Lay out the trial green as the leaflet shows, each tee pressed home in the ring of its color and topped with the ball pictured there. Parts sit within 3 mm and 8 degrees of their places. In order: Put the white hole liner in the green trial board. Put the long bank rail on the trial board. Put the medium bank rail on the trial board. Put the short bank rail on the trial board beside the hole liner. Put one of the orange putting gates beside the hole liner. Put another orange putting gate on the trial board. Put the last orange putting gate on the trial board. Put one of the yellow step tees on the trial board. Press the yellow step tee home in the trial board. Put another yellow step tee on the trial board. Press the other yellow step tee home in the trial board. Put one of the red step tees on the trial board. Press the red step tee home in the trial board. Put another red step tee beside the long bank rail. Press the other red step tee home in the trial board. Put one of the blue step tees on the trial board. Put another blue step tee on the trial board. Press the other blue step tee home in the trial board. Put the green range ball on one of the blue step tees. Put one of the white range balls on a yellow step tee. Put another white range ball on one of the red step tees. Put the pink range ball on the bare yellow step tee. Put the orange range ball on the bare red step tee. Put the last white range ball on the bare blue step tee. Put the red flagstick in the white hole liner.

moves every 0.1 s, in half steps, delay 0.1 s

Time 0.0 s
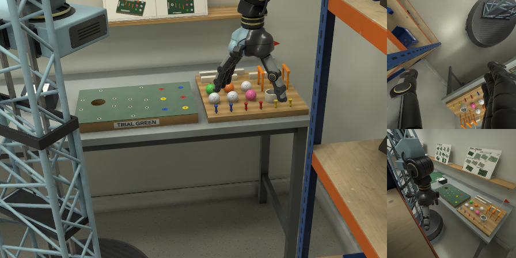C529 R534640558500600500415500553152t500408676i530590678m500590678r470590678e477473535

hold
B505500500
B518500500
B530500500
B533500500
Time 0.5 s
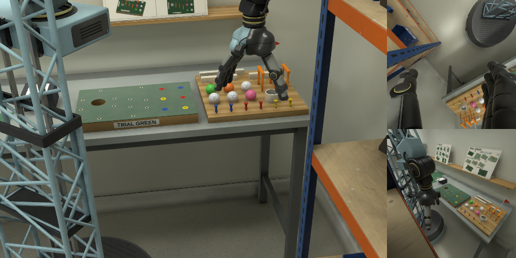C529 R536640561501600500415500553152t500408676i530590678m500590678r470590678e478473537

B524500500
hold
hold
hold
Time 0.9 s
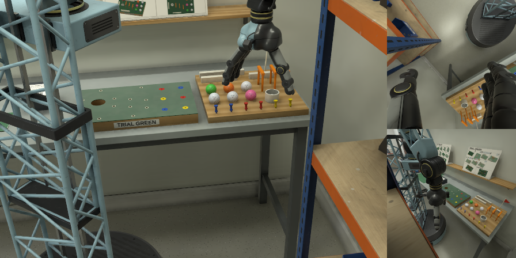C529 R541640568500600500415500553152t500408676i530590678m500590678r470590678e483473545

hold
hold
hold
hold
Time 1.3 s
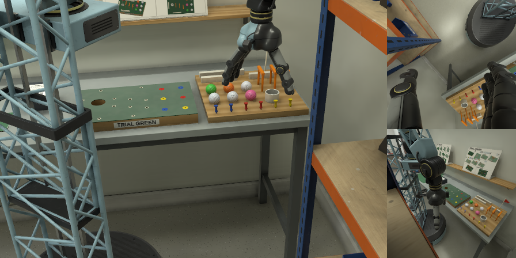C529 R541640568500600500415500553152t500408676i530590678m500590678r470590678e483473545

hold
hold
R500496500
R500488500e500488500
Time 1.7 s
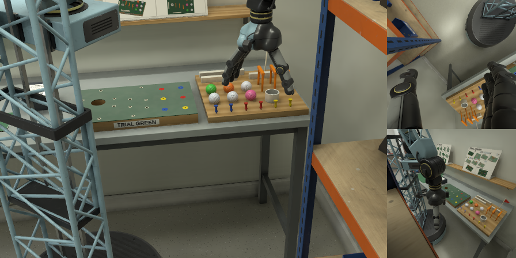C529 R541640568500600500415500553152t500408676i530590678m500590678r470590678e483473545

R500476500e500474500
R500462500e500462500
R498450500e496454500
R498444500e492448500
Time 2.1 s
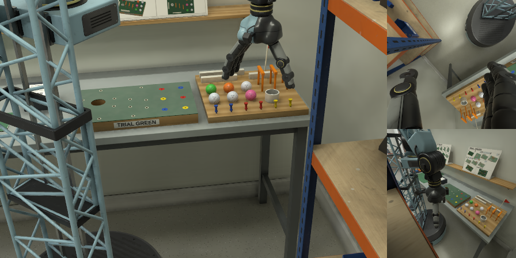C529 R541634568500600500415500553152t500408676i530590678m500590678r470590678e483468545

R500450500e496452500
R500456500e500458498
R500458500e502458498
R500454500e500456500
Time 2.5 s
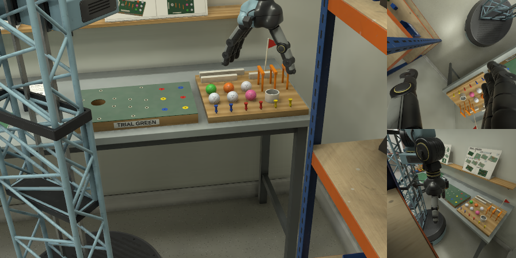C529 R541622568500600500415500553152t500408676i530590678m500590678r470590678e482456545

R500456500e500456500
R500458500e502458500
R500458500e500456500
R500458500e500458500
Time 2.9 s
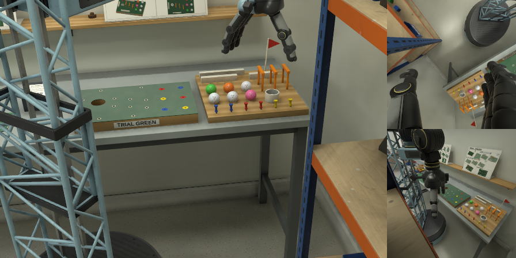C529 R541614568500600500415500553152t500408676i530590678m500590678r470590678e482449545

R498458500e500458500
R500462500e504460500
R500472500e510466500
R500486500e508480500
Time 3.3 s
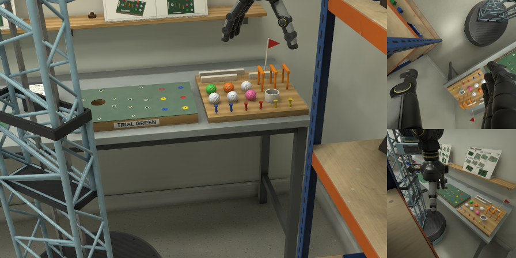C529 R541606568501600500415500553152t500408676i530590678m500590678r470590678e482440545

hold
hold
hold
hold
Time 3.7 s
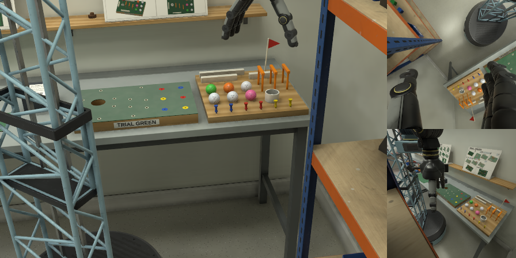C529 R541605568500600500415500553152t500408676i530590678m500590678r470590678e483438545

R502506510
R505514522500498500500t500504500i500496500m500496500r500496500
R511528542500496500500t500507500i500493500m500493500r500493500
R518540559500496500500t500510500i500490500m500490500r500490500
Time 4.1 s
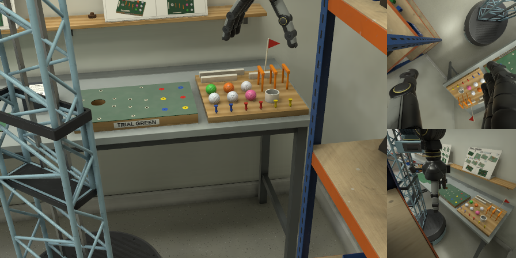C529 R542607571500600500415500553152t500410676i530587678m500587678r470587678e485439547

R522556577500494500500t500510499i500490499m500490499r500490499
R524564589500494500500t500509499i500490499m500490499r500490499
R525566593500494500500t500507500i500490500m500490500r500490500
R525564595500492500500t500506500i500490500m500490500r500490500
